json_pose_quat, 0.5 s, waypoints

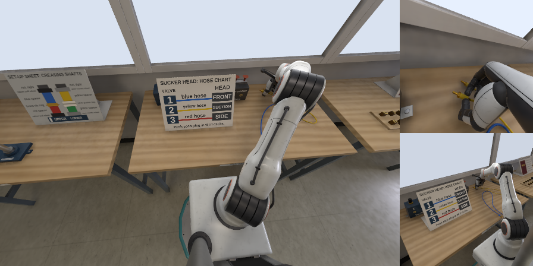R 757 -403 867, 12 13 -98, 74 -68 0, 0, tips 24 50 154, 26 79 156, 9 62 97, -14 57 87, -30 57 78. Base. Camera 13 148 1518, 56 -5 -83, -10 -100 0
{"arm": {"position": [0.757, -0.403, 0.867], "rotation": [0.036, -0.912, -0.401, -0.080], "gripper": 0.000, "thumb": [0.024, 0.050, 0.154], "index": [0.026, 0.079, 0.156], "middle": [0.009, 0.062, 0.097], "ring": [-0.014, 0.057, 0.087], "little": [-0.030, 0.057, 0.078]}, "base": [0.000, 0.000, 0.000]}

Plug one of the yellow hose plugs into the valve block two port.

{"arm": {"position": [0.756, -0.403, 0.879], "rotation": [0.038, -0.912, -0.400, -0.076], "thumb": [0.025, 0.057, 0.151], "index": [0.027, 0.072, 0.152], "middle": [0.009, 0.063, 0.089], "ring": [-0.015, 0.059, 0.081], "little": [-0.030, 0.059, 0.072]}}
